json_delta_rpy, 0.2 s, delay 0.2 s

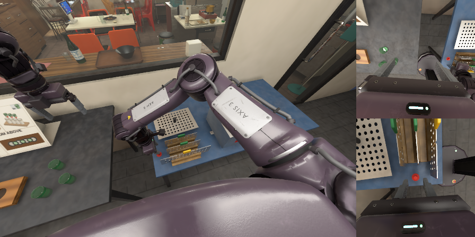R 403 34 110, 0 -26 -97, -100 -4 1, 40. L 514 330 362, 0 0 -100, 0 -100 0, 110. Base. Camera 128 -15 720, 58 -15 -80, -24 -97 0

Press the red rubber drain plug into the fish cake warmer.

{"right": {"position": {"x": 1.0, "y": -0.1, "z": -11.9}}}
